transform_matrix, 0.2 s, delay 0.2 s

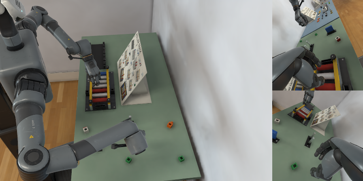R 406 -420 953, 0 -1 -100, 50 87 -1, 33, tips 17 22 123, 26 71 125, 6 71 125, -13 40 67. L 358 95 924, 0 0 -100, -18 98 0, 28, tips 17 -24 123, 25 -68 124, 6 -69 125, -13 -41 66. Base. Camera 169 -945 1932, 29 63 -72, 91 -41 1
right matrix: -0.867 0.498 0.001 0.406 0.498 0.867 -0.007 -0.420 -0.005 -0.006 -1.000 0.953; gripper: 0.033; thumb: 0.017 0.022 0.123; index: 0.026 0.071 0.125; middle: 0.006 0.071 0.125; ring: -0.013 0.040 0.067
left matrix: -0.984 -0.179 -0.002 0.358 -0.179 0.984 -0.005 0.095 0.003 -0.004 -1.000 0.924; gripper: 0.028; thumb: 0.017 -0.024 0.123; index: 0.025 -0.068 0.124; middle: 0.006 -0.069 0.125; ring: -0.013 -0.041 0.066
base: 0.000 0.000 0.000

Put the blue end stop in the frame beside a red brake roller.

right matrix: -0.867 0.498 0.000 0.407 0.498 0.867 -0.006 -0.421 -0.003 -0.005 -1.000 0.953; index: 0.025 0.071 0.125
left matrix: -0.999 -0.035 0.005 0.331 -0.036 0.999 -0.006 -0.018 -0.005 -0.006 -1.000 0.912; gripper: 0.027; thumb: 0.017 -0.025 0.123; index: 0.025 -0.069 0.125; ring: -0.013 -0.041 0.067
